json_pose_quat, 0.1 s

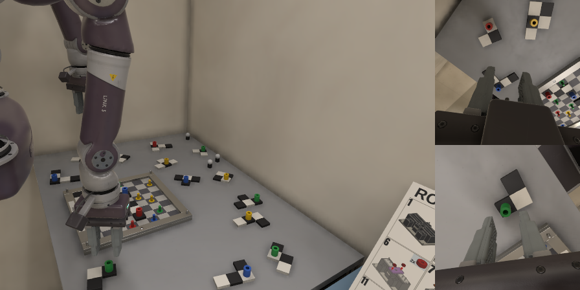R 247 -198 65, 0 1 -100, -85 52 0, 34. L 333 348 203, 0 0 -100, 57 -82 0, 36. Base. Camera 132 -739 533, 53 75 -39, 83 -55 7
{"right": {"position": [0.247, -0.198, 0.065], "rotation": [0.001, -0.488, 0.873, 0.002], "gripper": 0.034}, "left": {"position": [0.333, 0.348, 0.203], "rotation": [0.001, 0.954, 0.301, 0.002], "gripper": 0.036}, "base": [0.000, 0.000, 0.000]}

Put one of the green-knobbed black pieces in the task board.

{"right": {"position": [0.245, -0.204, 0.048], "rotation": [-0.001, -0.497, 0.868, -0.001]}, "left": {"position": [0.333, 0.348, 0.202]}}
